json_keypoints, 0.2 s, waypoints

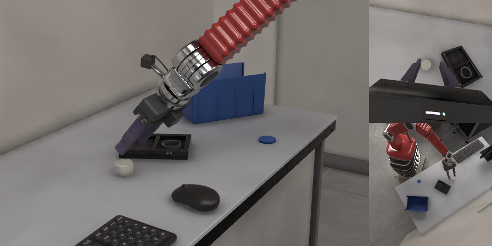R 282 737 78, 50 43 -75, 67 -74 2, 62. Camera -958 897 570, 92 -21 -34, -23 -97 -1
{"arm": {"points": [222.1, 684.9, 168.3, 254.5, 767.1, 77.3, 309.7, 706.3, 79.1]}}

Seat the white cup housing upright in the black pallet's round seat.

{"arm": {"points": [226.2, 690.2, 157.1, 252.4, 774.3, 65.9, 310.8, 716.5, 66.4]}}
